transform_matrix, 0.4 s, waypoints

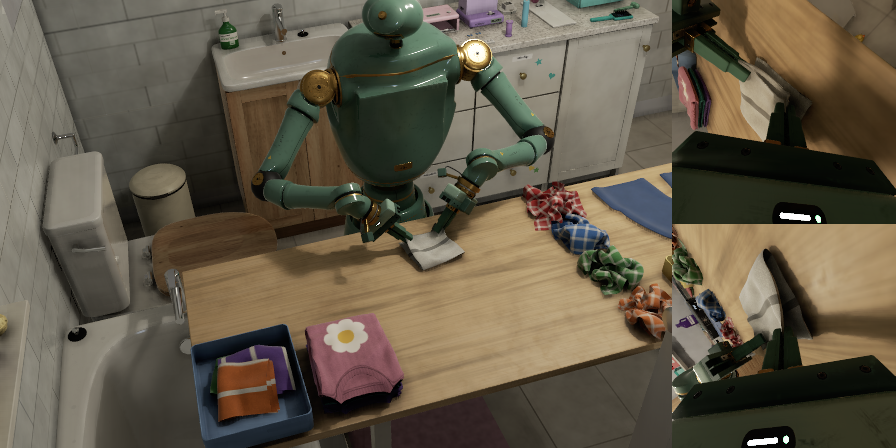R 505 -114 40, 17 71 -69, -17 -67 -73, 3. L 492 -15 33, 22 -67 -71, -31 65 -70, 3. Base. Camera 1886 -603 1243, -77 17 -62, 26 96 -7
right matrix: 0.971 -0.172 0.167 0.505 -0.239 -0.667 0.706 -0.114 -0.010 -0.725 -0.688 0.040; gripper: 0.003
left matrix: -0.926 -0.305 0.222 0.492 -0.372 0.645 -0.667 -0.015 0.061 -0.700 -0.711 0.033; gripper: 0.003
base: 0.000 0.000 0.000

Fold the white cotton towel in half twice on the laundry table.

right matrix: 0.974 -0.153 0.169 0.504 -0.228 -0.682 0.695 -0.116 0.009 -0.715 -0.699 0.039; gripper: 0.004
left matrix: -0.929 -0.297 0.221 0.492 -0.367 0.664 -0.651 -0.014 0.047 -0.686 -0.726 0.031; gripper: 0.004
